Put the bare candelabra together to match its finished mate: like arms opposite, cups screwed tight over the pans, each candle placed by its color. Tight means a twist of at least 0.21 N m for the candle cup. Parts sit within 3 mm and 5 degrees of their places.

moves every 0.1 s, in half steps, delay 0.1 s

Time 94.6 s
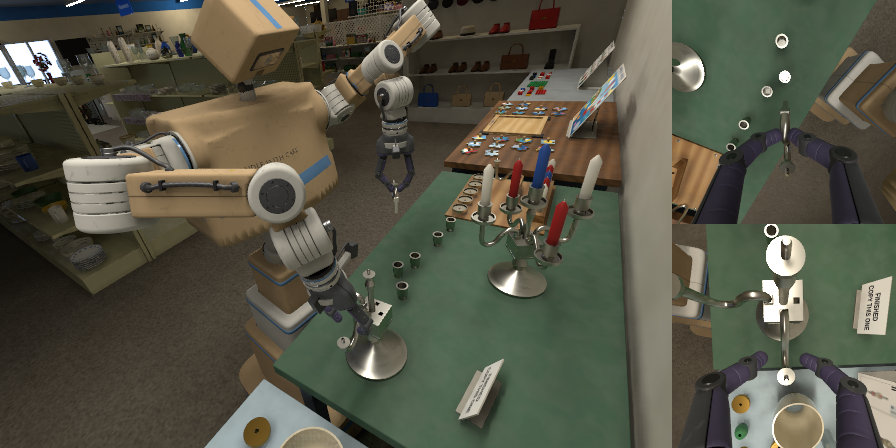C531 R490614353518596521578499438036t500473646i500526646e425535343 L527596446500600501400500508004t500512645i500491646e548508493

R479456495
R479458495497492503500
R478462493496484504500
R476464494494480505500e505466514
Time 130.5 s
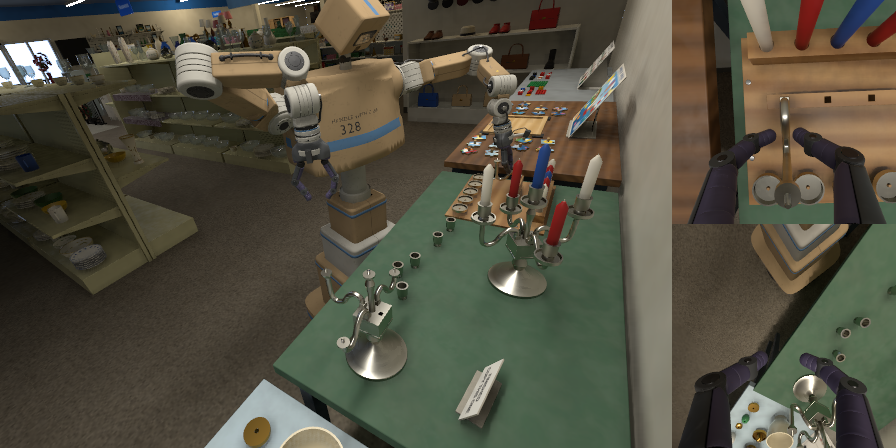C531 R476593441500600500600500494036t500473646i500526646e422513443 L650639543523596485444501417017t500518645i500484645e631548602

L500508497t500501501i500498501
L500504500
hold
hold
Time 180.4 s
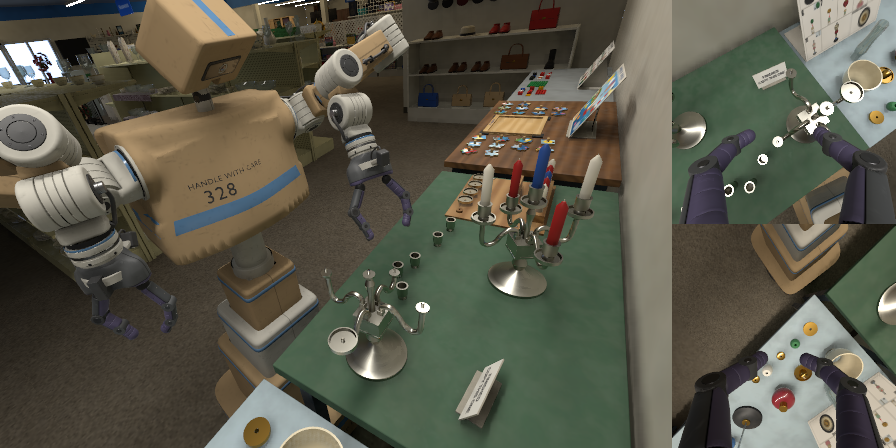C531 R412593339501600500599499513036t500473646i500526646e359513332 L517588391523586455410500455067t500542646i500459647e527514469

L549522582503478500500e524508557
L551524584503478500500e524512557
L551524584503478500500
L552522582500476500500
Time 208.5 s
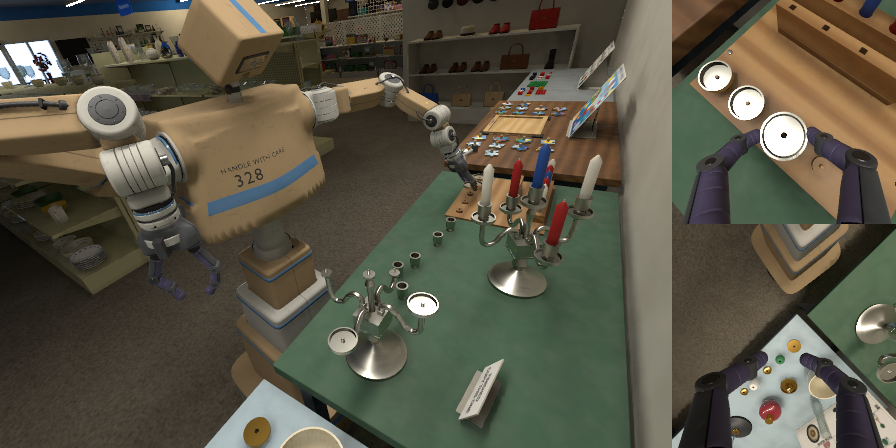C531 R424593359500600500599500513036t500473646i500526646e370514351 L610643534550586507513500401047t500532646i500468646e536555561

L458452441500518500500
L452460428500522500500
L448466423501524501500
L448466421500524500500
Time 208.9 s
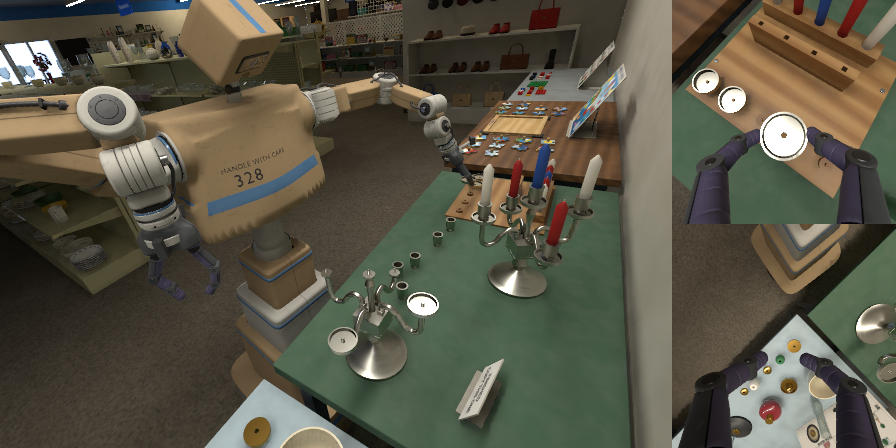C531 R423593359500600500599500513036t500473646i500526646e370514351 L603634523551586501502500400047t500532646i500468646e535555563

L448466421500524500500
L444466419500524503500
L445466420500524503500
L446466422500524500500
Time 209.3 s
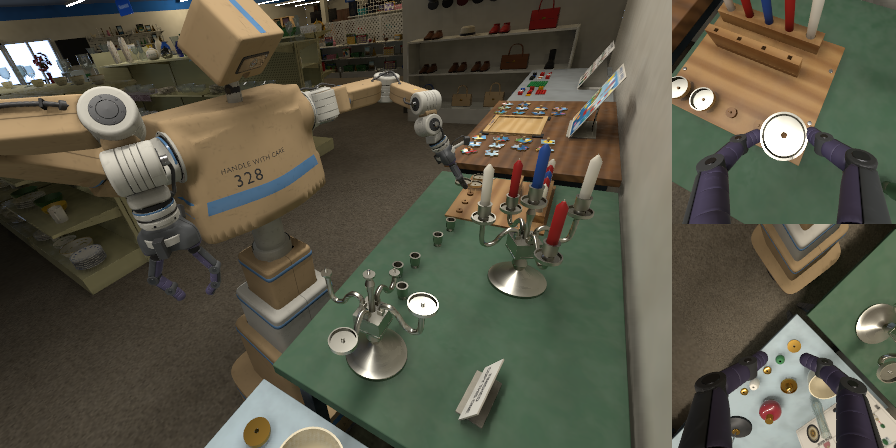C531 R424593359500600500599500513036t500473646i500526646e371514351 L592628506550586492485500401047t500532646i500468646e537553560

L448468421500526500500
L448468421500526503500
L449468422500524503500
L449466422500524500500e530472444
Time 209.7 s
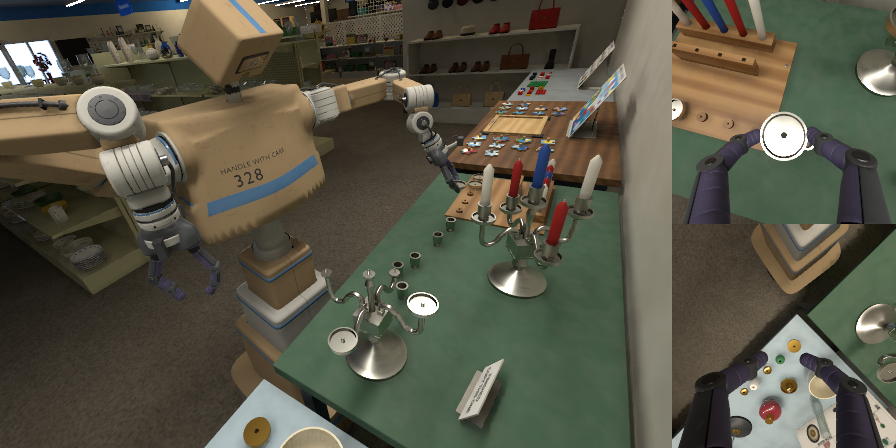C531 R423593359500600500599500513036t500473646i500526646e371514351 L582622490548586484467500406047t500532646i500468646e542551553

L446468422500524500500e530468438
L445468420500526500500e526458433
L445470423499526501500e519450434
L445470426501524501500e515442433
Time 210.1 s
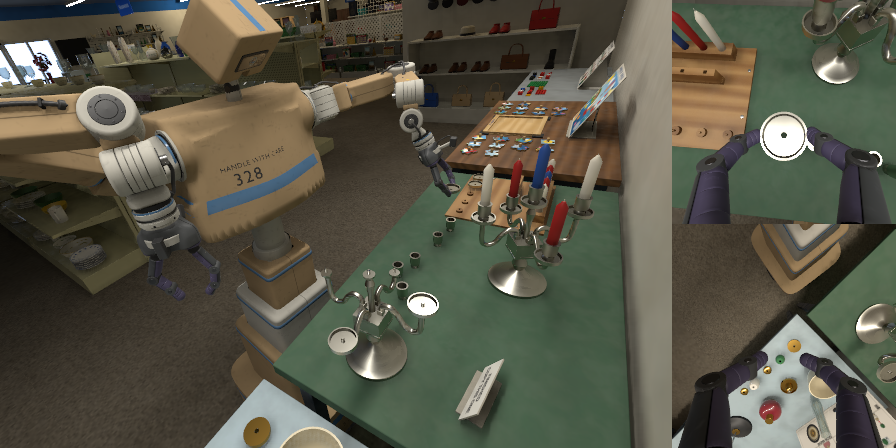C531 R423593359500600500599500513036t500473646i500526646e371513351 L571615473545586476451501413047t500532646i500468646e548544541

L440472427501526501500e510446427
L437476427500526500500e507458427
L436476428500526500500
L435476427499526501500
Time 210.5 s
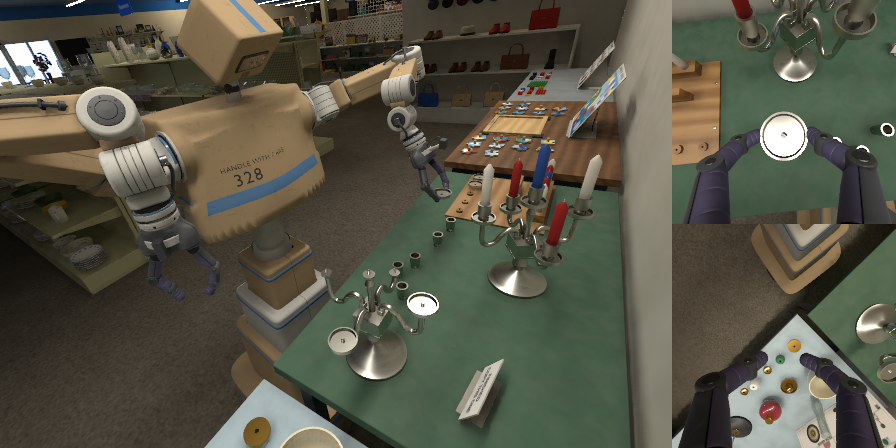C531 R423593359500600500599500513036t500473646i500526646e370514351 L559610458539586469436501423047t500532646i500468646e550534526

L433476428499528501500
L436476428500526500500
L433476428500526500500
L434476430499526501500e482474432
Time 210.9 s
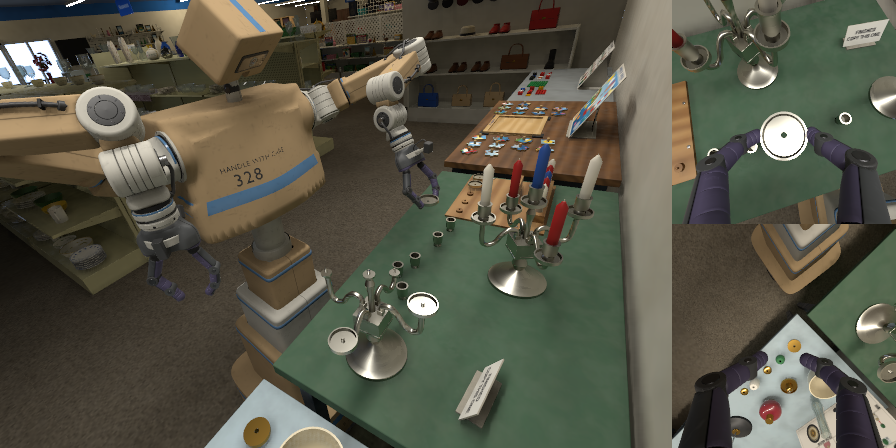C531 R423593359500600500599500513036t500473646i500526646e370514351 L546606442533586462423501436047t500532646i500468646e550528511

L434476430499528501500
L439478431500526500500
L437478430500526500500
L436478431499526501500
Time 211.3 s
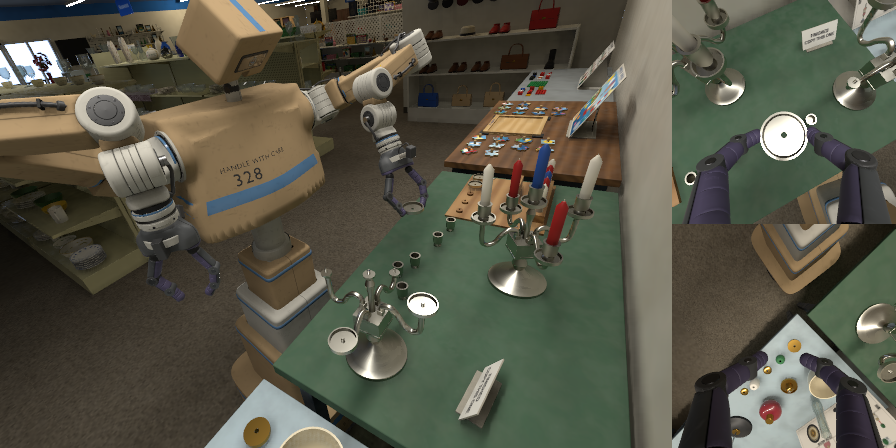C531 R423593359501600500599500513036t500473646i500526646e370514351 L532602427525587457412501452047t500532646i500468646e546523496

L434482435499522501500
L432488442499518501500
L433492450500514500500
L432492454499514501500e461490444
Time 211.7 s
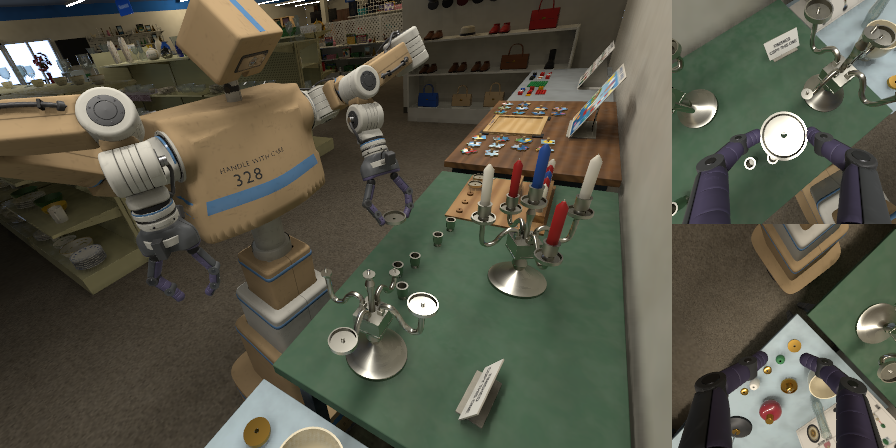C531 R423593359501600500599500513036t500473646i500526646e370514351 L519599413518587454406501466047t500532646i500468646e540521483

L433494455499512501500
L433494455497512500500
L432496454499512499500
L433496452500512500500
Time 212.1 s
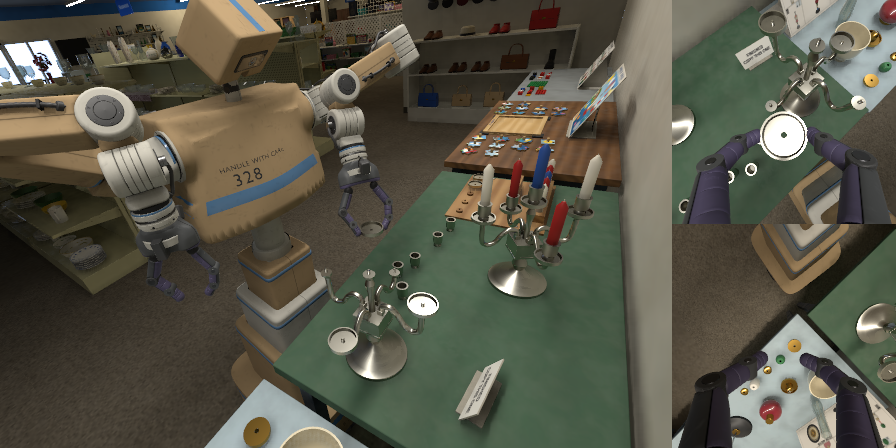C531 R423593359501600500599499513036t500473646i500526646e370513351 L504598403513587452403501475047t500532646i500468646e531519471

L432494454499512501500
L433492455499512501500e457514455
L437492457497512500500
L439498458497512500500
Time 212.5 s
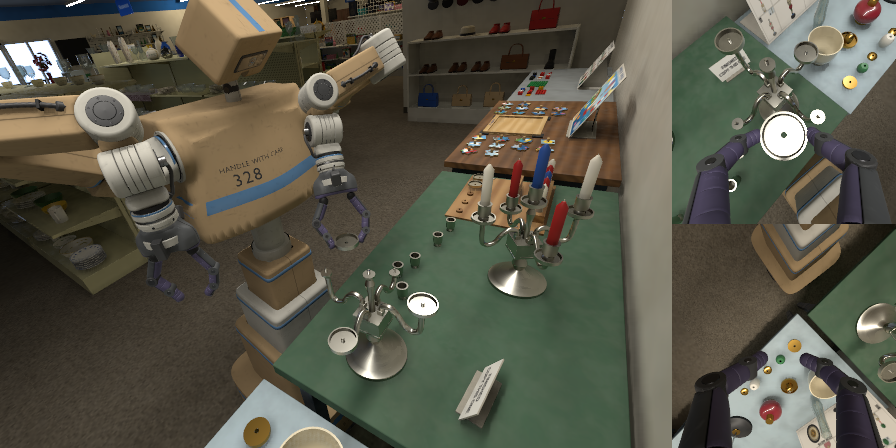C531 R423593359501600500599499513036t500473646i500526646e371513351 L489597391508587451401501484047t500532646i500468646e519521459

L451510469499508501500
L468522483500506500500
L486526494
L497524500
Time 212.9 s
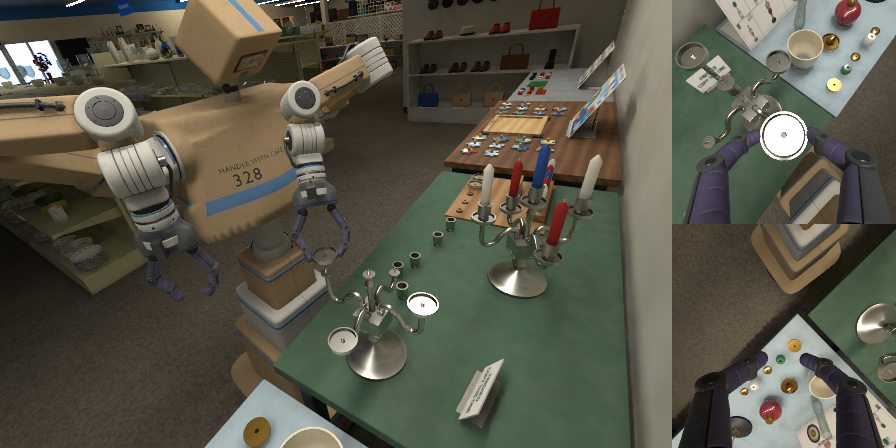C531 R423593358501600500599499513036t500473646i500526646e371513351 L480600385506587451401501489047t500532646i500468646e513523455

L500518503
L501510504
L500504503
hold
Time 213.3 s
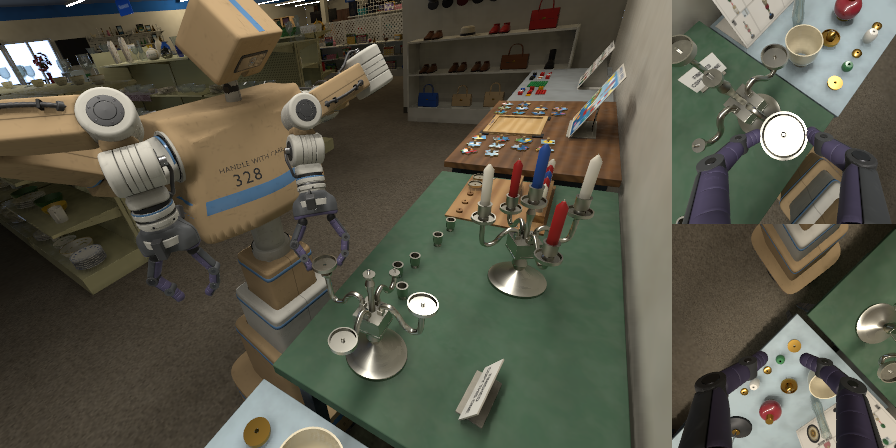C531 R423593359501600500599499513036t500473646i500526646e371513351 L480604384506587451401501490047t500532646i500468646e513526453

hold
L501496504
hold
hold
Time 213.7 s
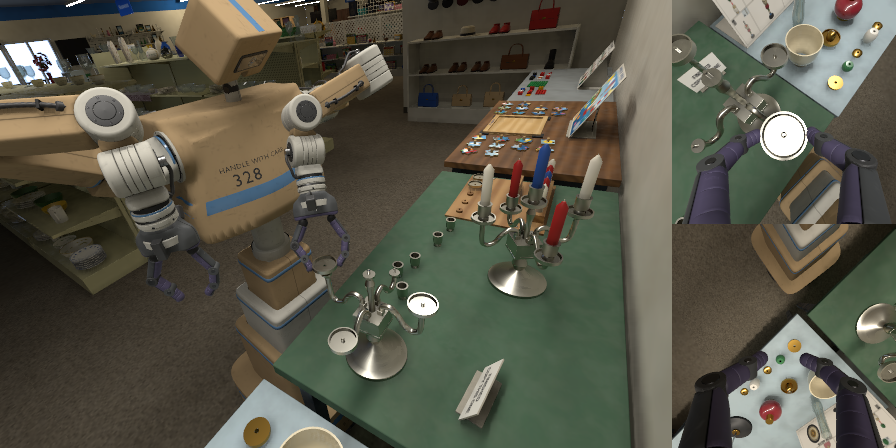C531 R423593359501600500599499513036t500473646i500526646e371513351 L480604384506587451401501490047t500532646i500468646e513526453

hold
hold
L500498506
L501498507
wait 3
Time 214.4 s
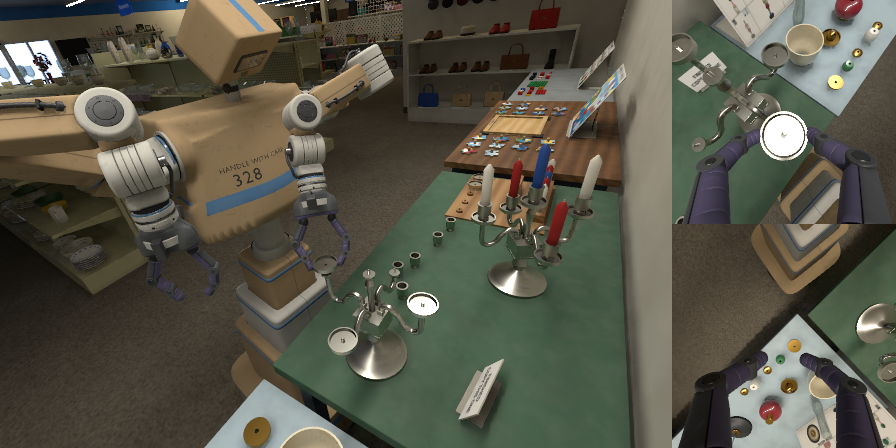C531 R423593359501600500599499513036t500473646i500526646e371513351 L480604385506587451401501490047t500532646i500468646e514526453

L499498501
L499500501
L499502501
hold
hold
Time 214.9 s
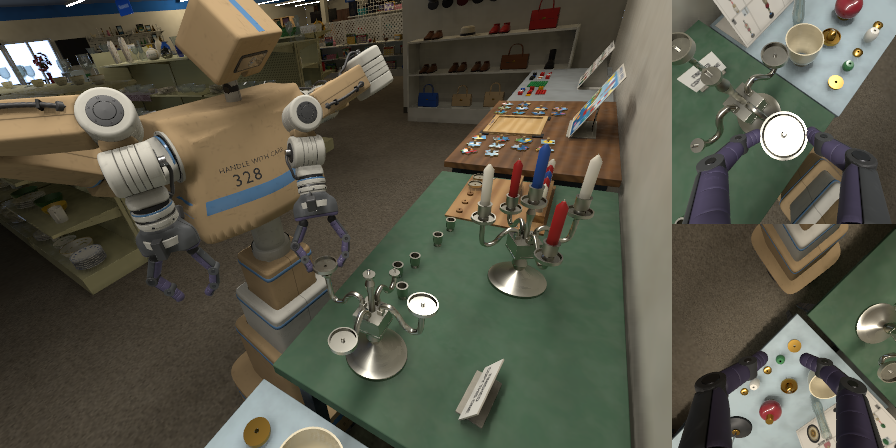C531 R423593359501600500599499513036t500473646i500526646e371513351 L480605385506587451401501490047t500532646i500468646e514526453

hold
L500498503
hold
L501500501
hold
L500500503
hold
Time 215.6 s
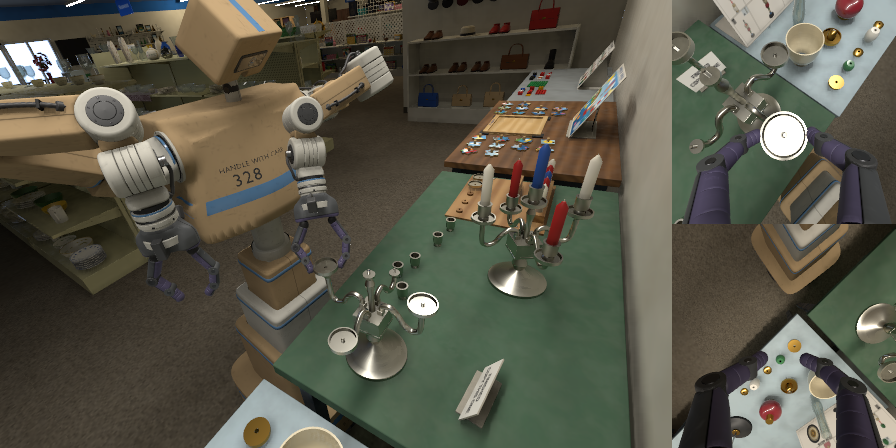C531 R423593359501600500599499513036t500473646i500526646e371513351 L480606384506587451401501490047t500532646i500468646e514527453

L498500504
L498502504
L498504504
L500504503
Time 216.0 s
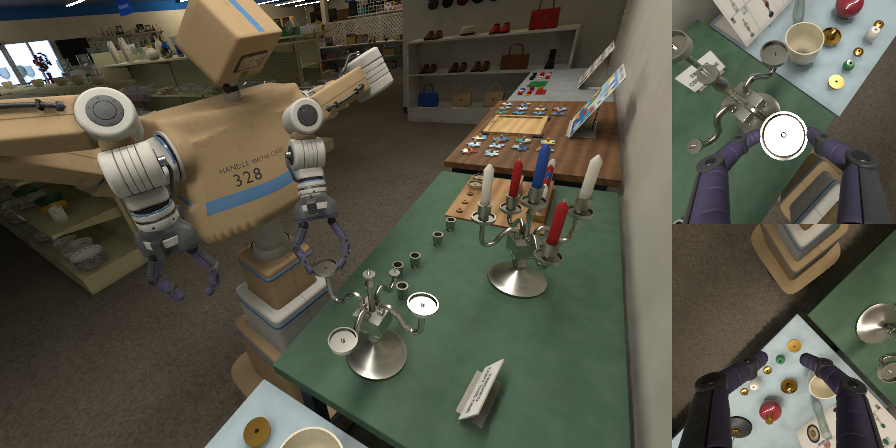C531 R423593359501600500599499513036t500473646i500526646e371513351 L480606384506587451401501490047t500532646i500468646e514527453

L500504503
L500504503
L501504504
L503502503
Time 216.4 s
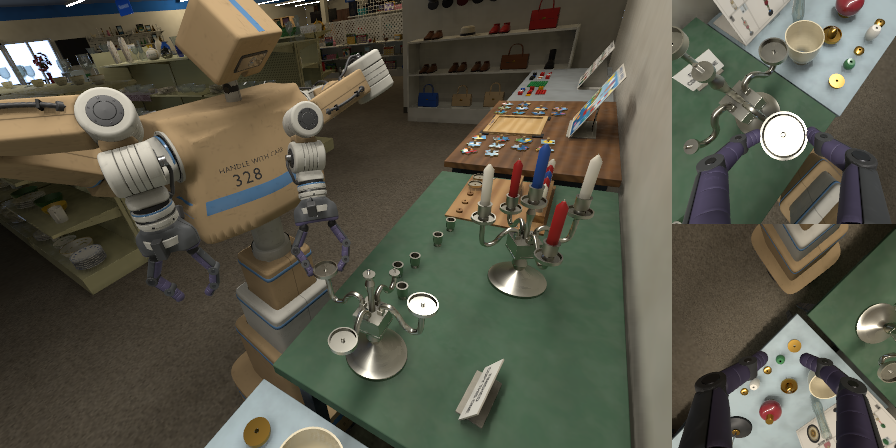C531 R423593359501600500599499513036t500473646i500526646e371513351 L480608384506587451401501490047t500532646i500468646e513528452

L501502501
L500504503
hold
L500496503
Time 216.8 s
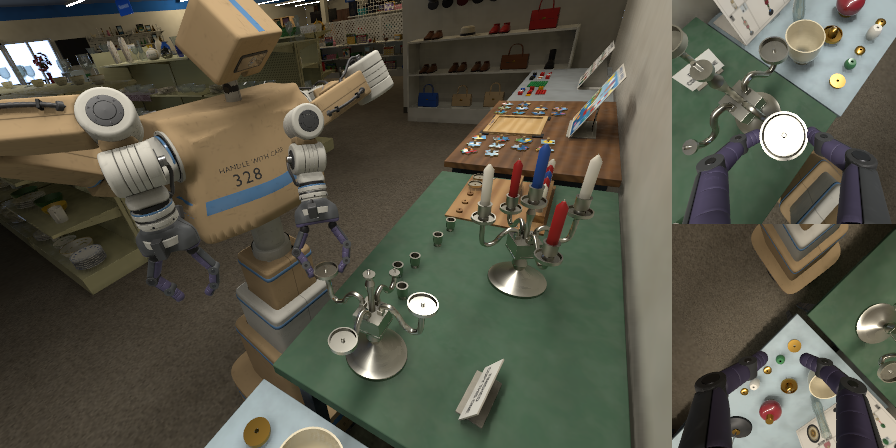C531 R423593359501600500599499513036t500473646i500526646e371513351 L480609384506587450401501490047t500532646i500468646e514529452

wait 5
Lt500495499i500507499
Lt500499500i500501500
Lt500502500i500498500
Lt500504500i500496500
Lt500504500i500496500
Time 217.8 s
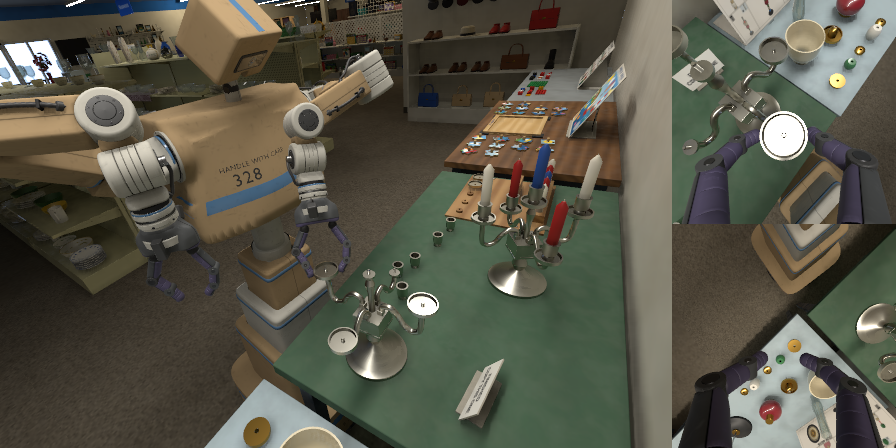C531 R423593359501600500599499513036t500473646i500526646e371513351 L480608384506587451401501490051t500534646i500466647e514528452

hold
Lt500502500
hold
Lt500506500i500495500
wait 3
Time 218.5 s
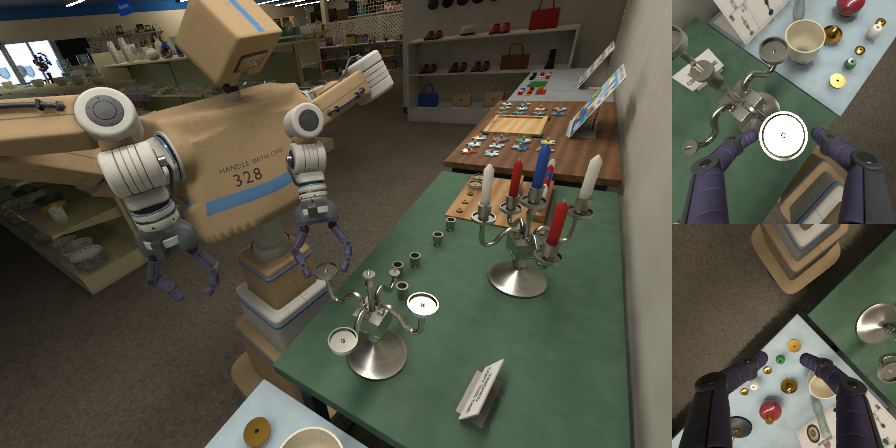C531 R423593359501600500599499513036t500473646i500526646e371513351 L480608384506587451401501490064t500541646i500460647e514528452

hold
Li500499500
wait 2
L500490506
L500482506
L501470504
L503462506
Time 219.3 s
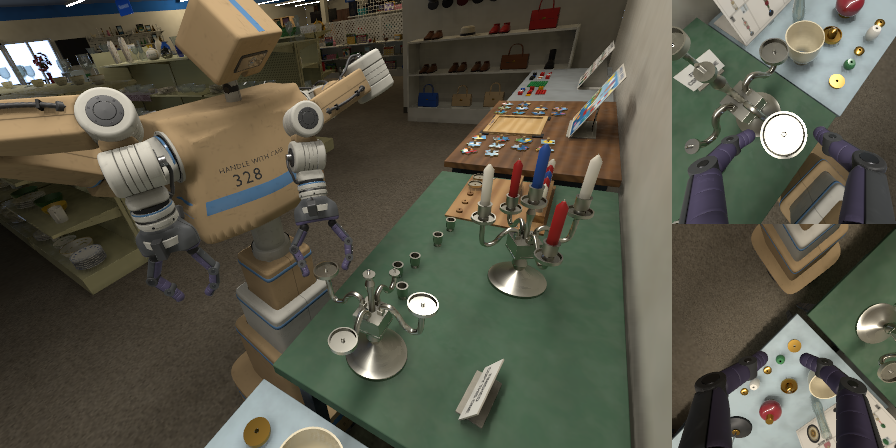C531 R423593359501600500599499513036t500473646i500526646e371513351 L480607384506587451401501490067t500542646i500458646e514527453

L516462518500496500500
L536470532500492500500
L558480547500490500500
L572490556500488500500
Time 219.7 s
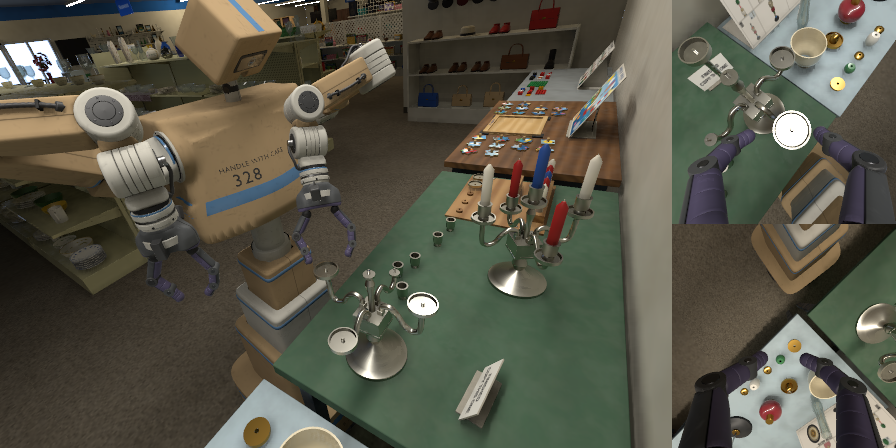C531 R423593358501600500599499513036t500473646i500526646e371513351 L484600387507587451401501487067t500543646i500458646e517523456

L580494562500486500500
L581496564500486500500
L580496562500486500500
L579498561501486499500
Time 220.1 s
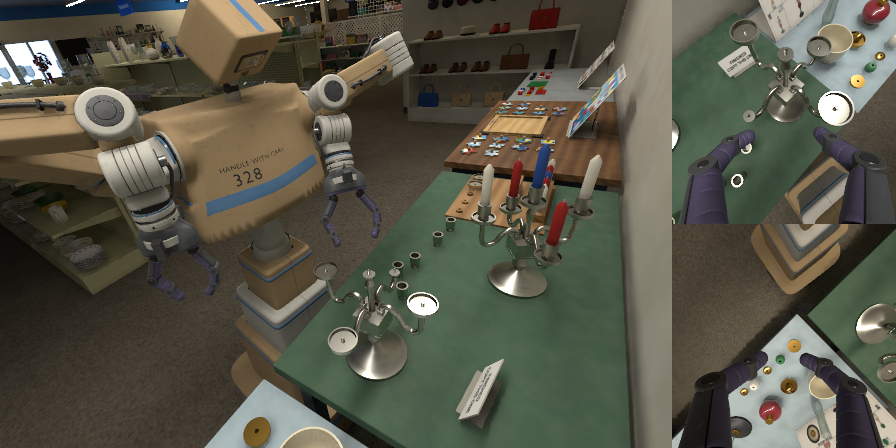C531 R423593359501600500599499513036t500473646i500526646e371513351 L499599399511586451402500478067t500543646i500458646e529522467

L579496561501486499500
L577496560501486501500
L579500564501482501500
L575506569501480499500e533504570
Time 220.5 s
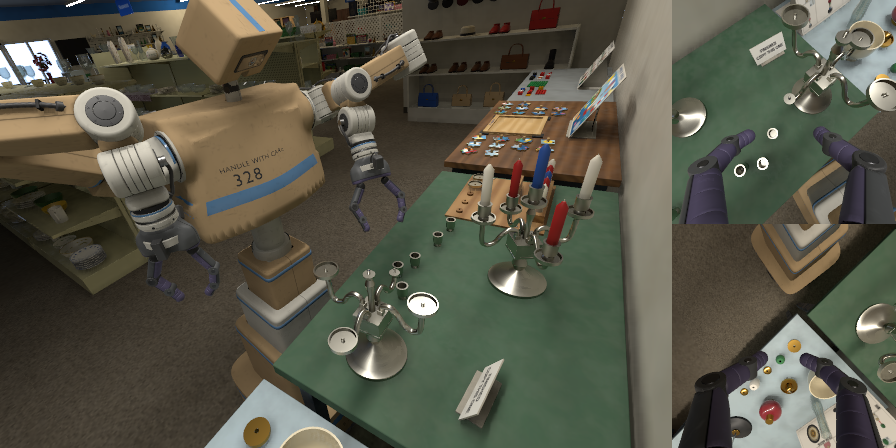C531 R423593359501600500599499513036t500473646i500526646e370514351 L516599411516586452405500469067t500543646i500458646e540522482

L570508572501478499500
L564512572500476500500
L563516573500474500500
L562520576501472499500e514502560
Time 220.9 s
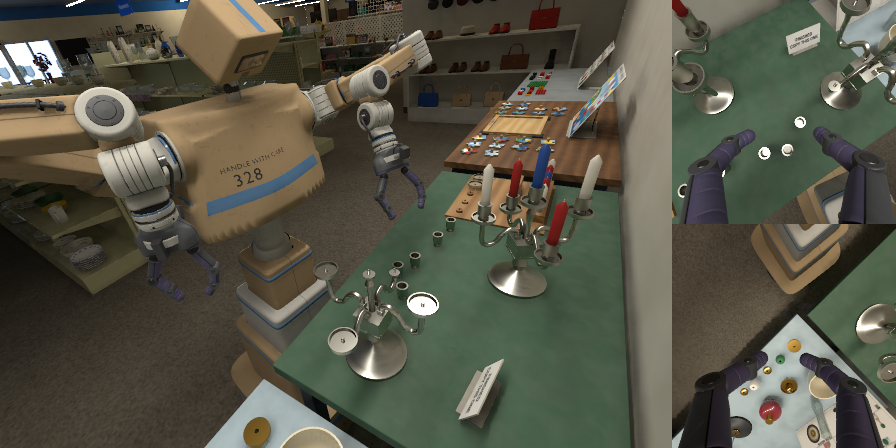C531 R423593359501600500599499513036t500473646i500526646e370514351 L531601426523586455411500454067t500543646i500458646e546524497

L561520577501474499500e508498563
L560518576500474500500
L561518577500472500500
L561518574500474500500
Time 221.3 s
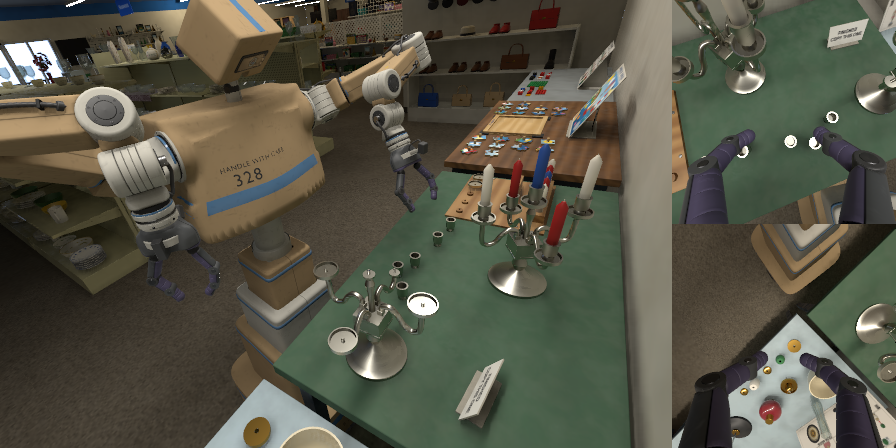C531 R423593359501600500599499513036t500473646i500526646e370514351 L545605441531586460421500438067t500543646i500458646e549526511

L562518576501472499500
L560518576501474499500
L561518577501474499500e495528569
L560518576500474500500e491528567
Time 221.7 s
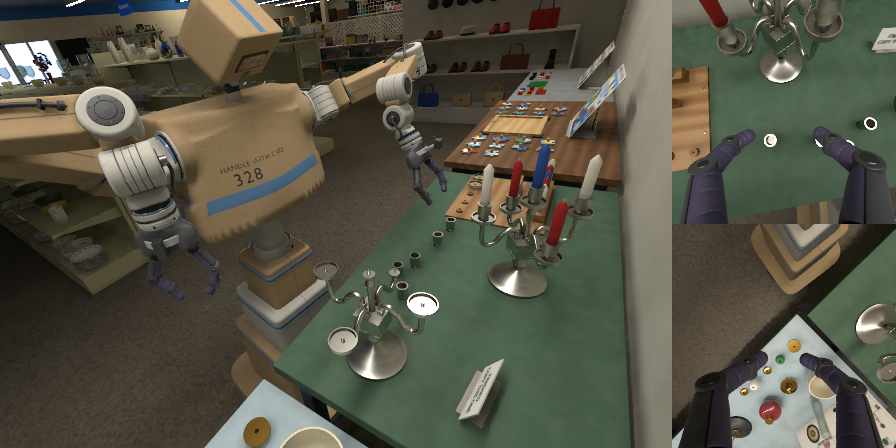C531 R423593359501600500599499513036t500473646i500526646e370514351 L558609457538586467435500424068t500543646i500458646e550533526

L558518577500474500500
L554520578501476499500
L551520581501478499500
L551520584499478499500
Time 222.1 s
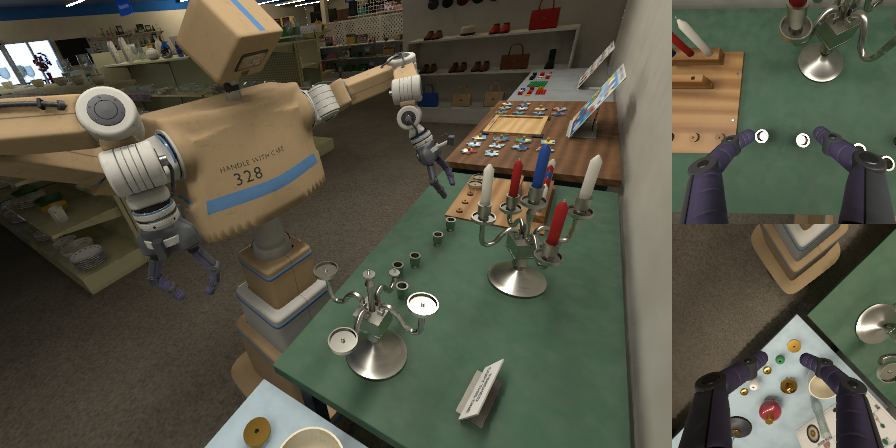C531 R423593359501600500599499513036t500473646i500526646e371513351 L570614473543587475449500414068t500543646i500458646e547540541

L552520585499478499500
L552518582501478499500
L551518581501476499500
L551518581501476499500
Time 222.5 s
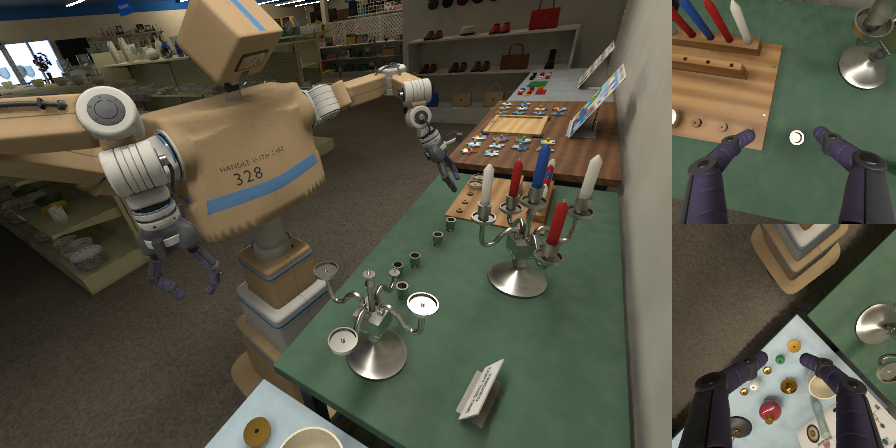C531 R423593359501600500599499513036t500473646i500526646e370513351 L581619490546587481463500407068t500543646i500458646e541548555

L549520579500478500500
L551520581499478499500
L551520581500478497500
L551518581501478499500
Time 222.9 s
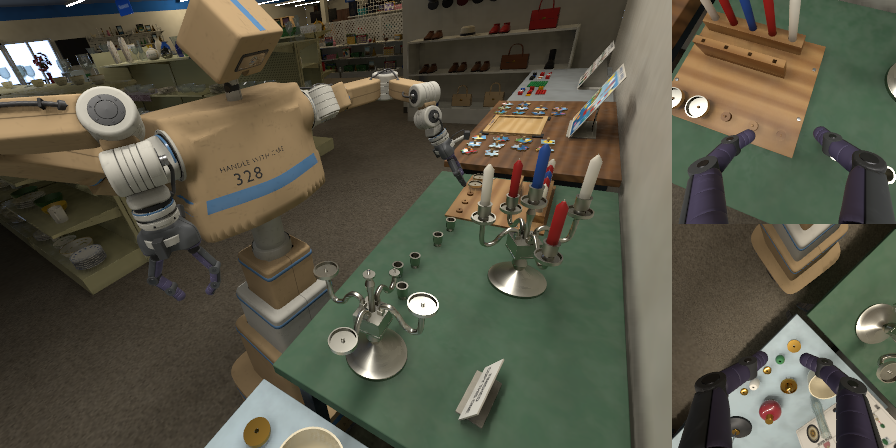C531 R423593359501600500599499513036t500473646i500526646e371513351 L593624507548587489479499402068t500543646i500458646e535553562

L549518579501478499500
L549518579500478497500
L549518582500478497500
L551518581499478499500
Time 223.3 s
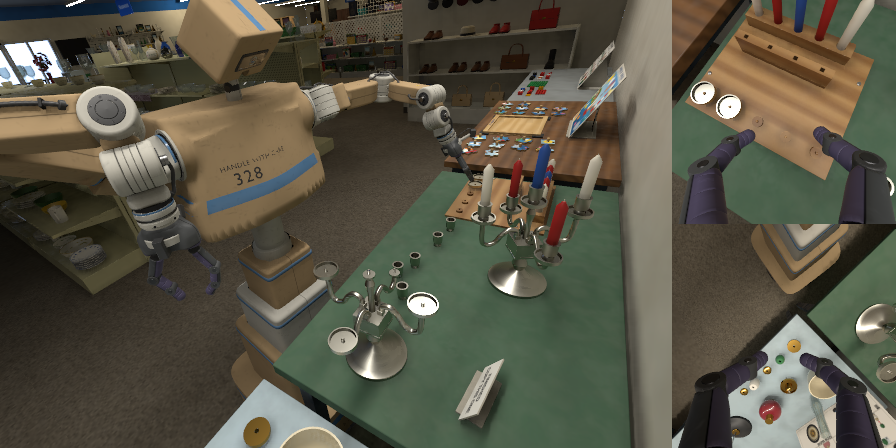C531 R424593359501600500599499513036t500473646i500526646e371513351 L604628524550587497494500400068t500543646i500458646e533554565

L549518579500478500500
L547520573501480499500
L541532560501484499500
L533544549500490497500
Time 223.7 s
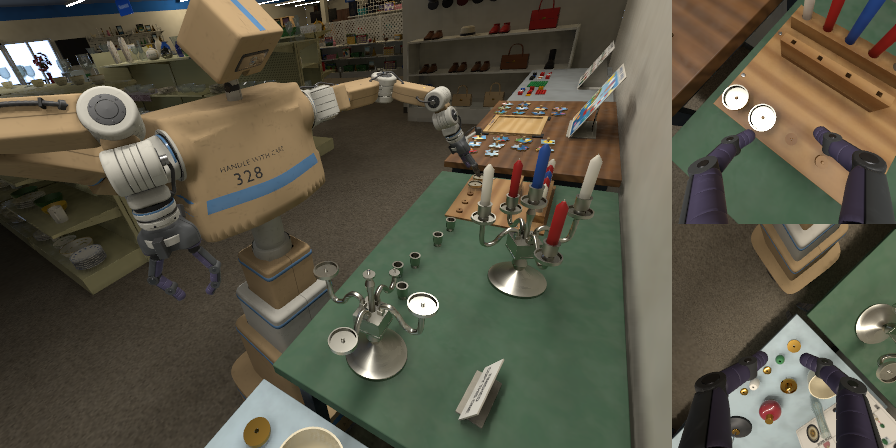C531 R424593359501600500599499513036t500473646i500526646e371513351 L614633541549587504509500400068t500543646i500458646e534554563

L525554537
L518558529
L510554518
L504544507
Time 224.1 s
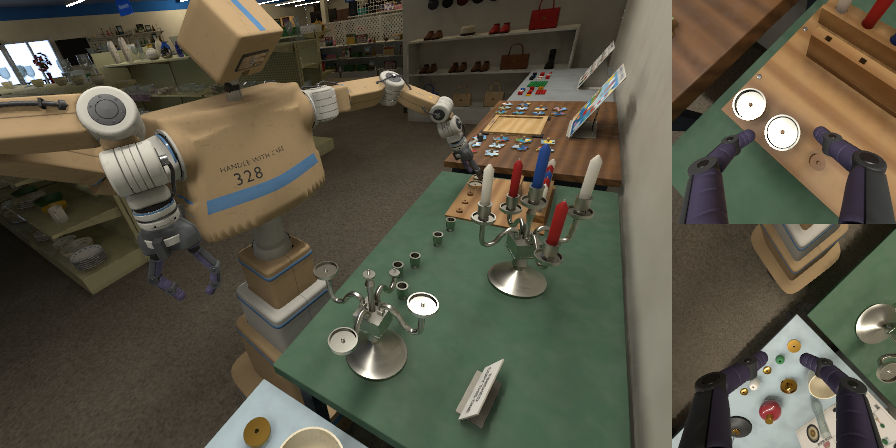C531 R424593359501600500599499513036t500473646i500526646e371513351 L621644550549587507514500401068t500543646i500458646e539555557

L499532501
L497522497
L496512498
L496506498
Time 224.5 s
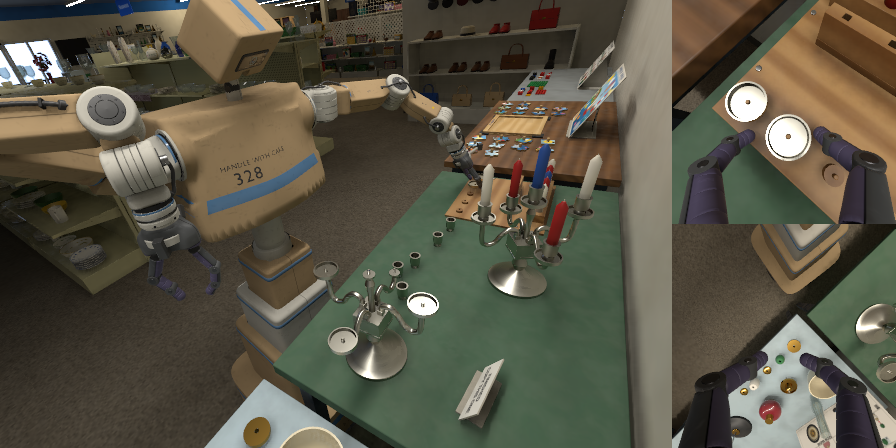C531 R424593359501600500599499513036t500473646i500526646e370513351 L622653552550587507514500401068t500543646i500458646e542558553

hold
hold
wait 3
L497494497
L496494496
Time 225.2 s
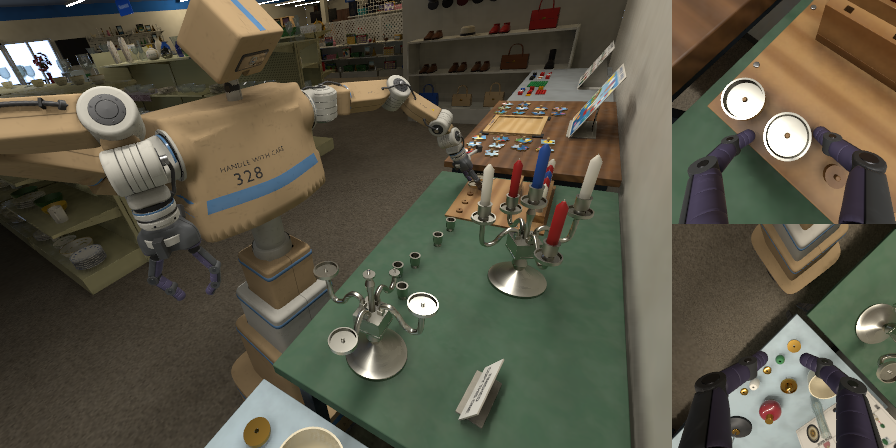C531 R424593359501600500599500513036t500473646i500526646e371513351 L621654551550586507513500401068t500543646i500458646e542558552

hold
hold
hold
L497498500t500499500i500502500
L497498497t500495500i500507500
